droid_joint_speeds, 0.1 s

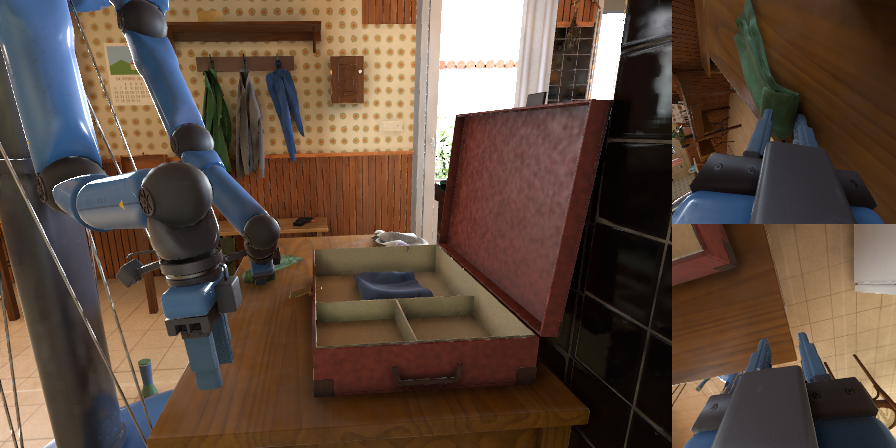R joints 41 2 96 3 -95 -37, 382 -461 99, 9 0 -100, -5 -100 0, 40. L joints -46 27 35 -22 -103 63, 363 38 27, -17 70 -70, 16 -68 -72, 32. Torso joints 746. Base. Camera 518 -887 388, 5 97 -24, 100 -6 -2

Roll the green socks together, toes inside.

[0.00, 0.00, 0.00, 0.00, 0.00, 0.00, 0.57, 0.04, -0.16, 0.28, -0.04, -0.10, -0.09, 0.66, 0.000, 0.000, 0.000, 0.00]
